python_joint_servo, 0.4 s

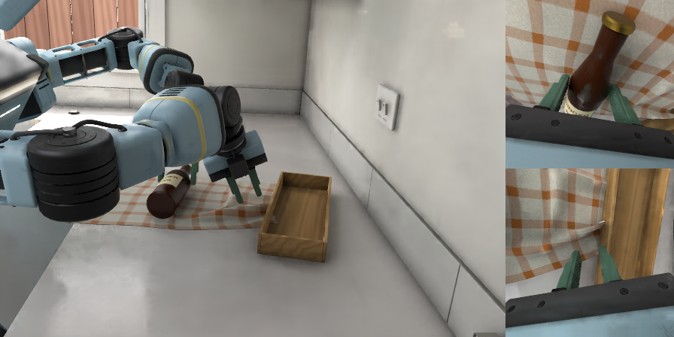R joints 120 20 -85 83 -99 70 -34, 629 -17 69, 34 31 -89, 92 8 38, 28. L joints -43 137 70 108 115 -61 140, 481 126 41, -4 -38 -93, 99 -12 0, 62. Torso joints 382. Base. Camera 550 -903 433, 9 94 -33, 100 -8 6
right.servo_j([2.098, 0.354, -1.482, 1.445, -1.730, 1.221, -0.602])
right.gripper.move(0.028)
left.servo_j([-0.746, 2.394, 1.221, 1.888, 2.005, -1.070, 2.446])
left.gripper.move(0.062)
torso.move(0.382)
base.move(0.000, 0.000, 0.000)

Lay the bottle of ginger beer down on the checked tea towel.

right.servo_j([2.052, 0.348, -1.503, 1.430, -1.767, 1.177, -0.606])
left.servo_j([-0.745, 2.394, 1.220, 1.888, 2.004, -1.071, 2.448])
left.gripper.move(0.052)
